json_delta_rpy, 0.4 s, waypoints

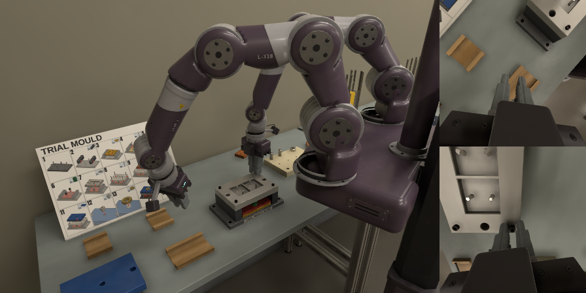R 387 -1 99, 0 0 -100, 100 -5 0, 15. L 393 335 148, 12 -39 -91, -96 -30 0, 14. Base. Camera -158 729 644, 63 -64 -44, -73 -68 -5

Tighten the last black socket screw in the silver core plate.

{"right": {"position": {"x": 0.2, "y": 0.6, "z": 0.1}, "rotation": {"roll": 0.1, "pitch": -0.2, "yaw": 51.5}}, "left": {"position": {"x": -0.1, "y": 0.1, "z": -0.1}}}
